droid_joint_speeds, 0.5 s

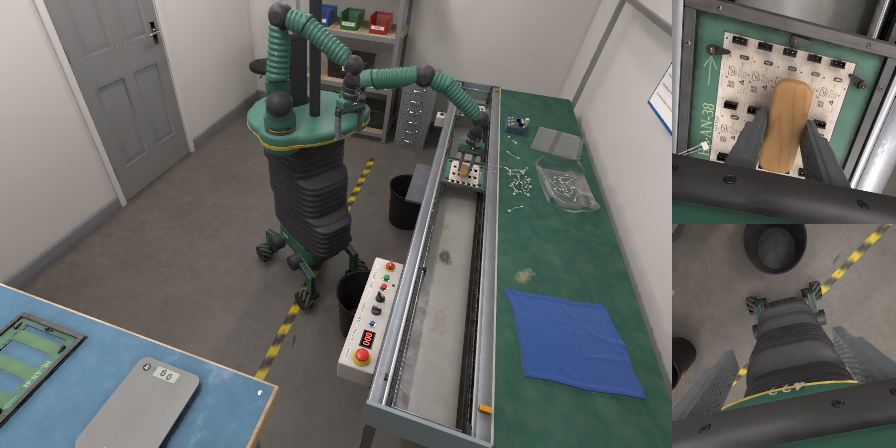R joints 21 -9 55 125 9 60 29, 293 -14 291, 0 0 -100, 0 -100 0, 100. L joints 39 69 4 56 -5 55 -91, 520 548 34, 0 0 -100, -83 -55 0, 35. Torso joints 655. Base. Camera 1342 -919 1011, -58 48 -66, 61 79 4

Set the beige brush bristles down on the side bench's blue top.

[0.00, -0.01, -0.01, 0.00, 0.01, 0.00, -0.01, 0.09, 0.00, -0.13, 0.01, 0.06, 0.00, 0.07, 0.00, 0.80, 0.000, 0.000, 0.000, 0.000]
